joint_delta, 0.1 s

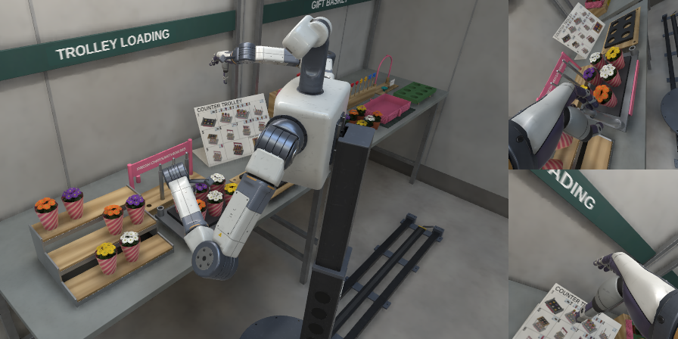R joints 88 82 -82 114 -145 69 -109, 579 -480 485, 37 -21 -91, 78 -45 43, 96, tips 15 -12 123, 21 106 124, 4 106 125, -13 107 122, -28 104 102. L joints 13 38 -29 121 60 -74 -28, 403 120 212, 1 -2 -100, -31 95 -2, 31, tips 15 -24 124, 24 -70 126, 6 -70 125, -10 -40 66, -21 -39 59. Torso joints 932. Base. Camera -211 1174 1132, 29 -80 -53, -93 -37 6

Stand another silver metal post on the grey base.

Lt500500500i500499500m501500500r500500500l500500500 B500500500
